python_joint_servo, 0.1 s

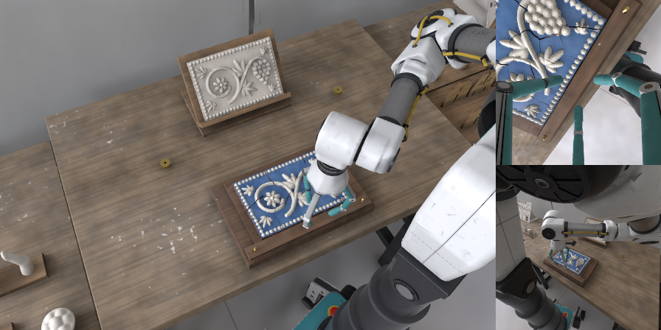R joints 51 35 -103 142 43 -94 -55, 249 -34 95, 0 0 -100, -96 28 0, 54, tips 0 -33 200, 29 17 200, -29 17 200. Torso joints 527. Base. Camera 26 398 997, 40 -37 -84, -68 -73 0
arm.servo_j([0.896, 0.617, -1.796, 2.475, 0.748, -1.645, -0.964])
arm.gripper.move(0.054)
arm.move_thumb(0.000, -0.033, 0.200)
arm.move_index(0.029, 0.017, 0.200)
arm.move_middle(-0.029, 0.017, 0.200)
torso.move(0.527)
base.move(0.000, 0.000, 0.000)

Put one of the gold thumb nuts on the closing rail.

arm.servo_j([0.929, 0.776, -1.781, 2.501, 0.767, -1.567, -1.087])
arm.gripper.move(0.052)
arm.move_thumb(0.000, -0.032, 0.200)
arm.move_index(0.028, 0.016, 0.200)
arm.move_middle(-0.029, 0.016, 0.200)
